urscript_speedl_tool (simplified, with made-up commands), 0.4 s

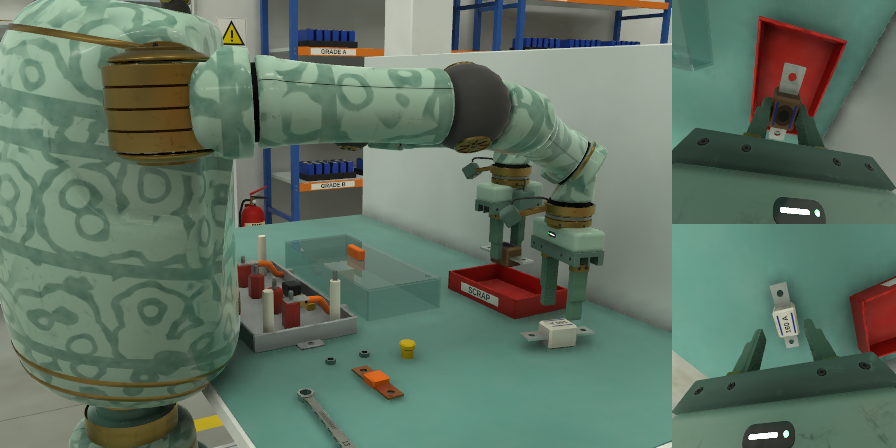R 331 326 904, 0 100 0, -25 0 97, 54. L 301 301 1109, 0 100 0, 89 0 46, 33. Base. Camera 392, 0 22 97, 100 0 0

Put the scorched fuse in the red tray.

right: speedl(in_tool([-0.002, 0.011, 0.070, 0.00, -0.02, 0.00]), a=5)
right: rq_move(130)
left: speedl(in_tool([0.005, -0.003, 0.095, 0.01, -0.02, -0.02]), a=5)
left: rq_move(201)
set_base([0.000, 0.000, 0.000])
